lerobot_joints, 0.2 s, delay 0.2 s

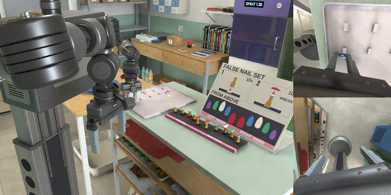R joints 103 20 -89 138 -84 12 -152, 362 -135 1097, 0 0 -100, 0 -100 0, 110. L joints 92 136 -137 129 -52 -28 36, 13 517 866, 0 0 -100, 61 79 0, 28. Torso joints 828. Base. Camera 754 -617 1489, -45 80 -40, 87 49 -1
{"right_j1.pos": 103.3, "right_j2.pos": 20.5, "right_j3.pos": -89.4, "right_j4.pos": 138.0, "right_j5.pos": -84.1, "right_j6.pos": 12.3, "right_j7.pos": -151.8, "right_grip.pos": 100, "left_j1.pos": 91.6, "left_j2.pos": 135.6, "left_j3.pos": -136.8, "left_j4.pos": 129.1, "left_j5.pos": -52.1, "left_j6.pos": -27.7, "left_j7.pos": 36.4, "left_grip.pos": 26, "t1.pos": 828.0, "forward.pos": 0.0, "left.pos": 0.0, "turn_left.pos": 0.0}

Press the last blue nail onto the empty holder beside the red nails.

{"right_j1.pos": 103.0, "right_j2.pos": 20.5, "right_j3.pos": -89.6, "right_j4.pos": 138.0, "right_j5.pos": -84.1, "right_j6.pos": 11.8, "right_j7.pos": -151.9, "right_grip.pos": 100, "left_j1.pos": 85.9, "left_j2.pos": 134.9, "left_j3.pos": -129.2, "left_j4.pos": 133.7, "left_j5.pos": -54.8, "left_j6.pos": -25.1, "left_j7.pos": 34.0, "left_grip.pos": 20, "t1.pos": 830.4, "forward.pos": 0.2, "left.pos": 0.0, "turn_left.pos": 0.0}
